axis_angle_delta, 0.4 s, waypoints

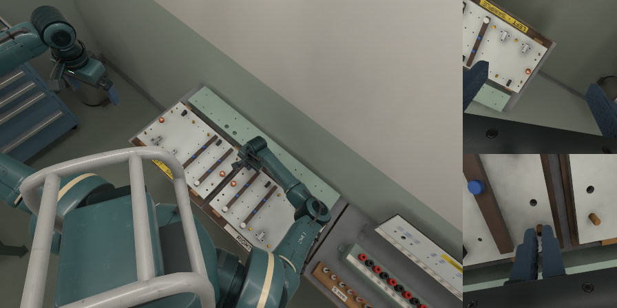R 487 -100 24, 1 0 -100, 32 95 0, 7. L 340 361 444, 0 0 -100, 0 100 0, 110. Base. Camera 67 -100 1047, 40 8 -91, 39 -92 9

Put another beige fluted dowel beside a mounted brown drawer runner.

right position: 0.1 -5.3 1.9; rotation: 0.58 -0.75 -0.32 0.1; gripper: 2.6
left position: -0.1 0.0 0.1; rotation: 0.20 -0.98 -0.07 0.1
base: 0.0 0.0 0.0
